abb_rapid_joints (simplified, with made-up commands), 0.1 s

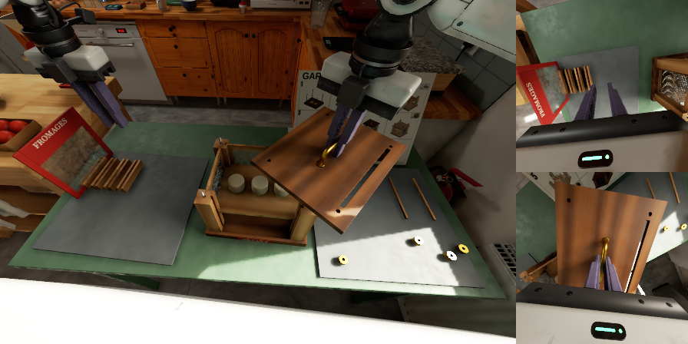R joints 96 32 -80 99 98 -102 -72, 447 -125 254, 0 1 -100, -63 -77 0, 9. L joints 118 57 -117 80 -75 90 19, 507 411 237, 0 0 -100, -1 -100 0, 27. Torso joints 407. Base. Head 6 53. Camera 145 7 548, 60 6 -80, 10 -99 0
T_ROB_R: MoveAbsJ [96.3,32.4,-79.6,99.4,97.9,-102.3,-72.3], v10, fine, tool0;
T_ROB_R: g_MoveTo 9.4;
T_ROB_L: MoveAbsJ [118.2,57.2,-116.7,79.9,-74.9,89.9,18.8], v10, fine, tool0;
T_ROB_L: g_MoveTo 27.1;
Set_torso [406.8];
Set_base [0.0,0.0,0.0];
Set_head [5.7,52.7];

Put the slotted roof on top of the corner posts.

T_ROB_R: MoveAbsJ [96.7,28.5,-79.7,98.2,98.0,-102.0,-62.1], v200, fine, tool0;
T_ROB_R: g_MoveTo 0.1;
T_ROB_L: MoveAbsJ [118.2,57.3,-116.7,80.0,-74.9,89.9,18.8], v10, fine, tool0;
